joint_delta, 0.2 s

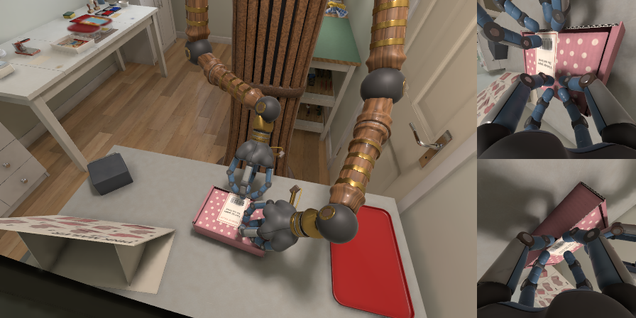R joints -62 -10 13 101 -30 -72 63, 514 8 90, 60 -9 -80, 79 -12 61, 35, tips 0 -19 179, 30 0 179, 0 35 179, -34 0 179. L joints 32 30 -60 63 69 -80 -40, 640 40 98, -19 -65 -74, -66 64 -39, 20, tips 0 20 179, 20 0 179, 0 -20 179, -18 0 178. Torso joints 616. Base. Camera 948 48 751, -65 -11 -75, -20 98 3

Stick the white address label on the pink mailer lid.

R501502501499503499499501t500500500i500500500m500500500r500500500 L496498501490499508493501t500501500i500500500m500500501r498500501 B500500500
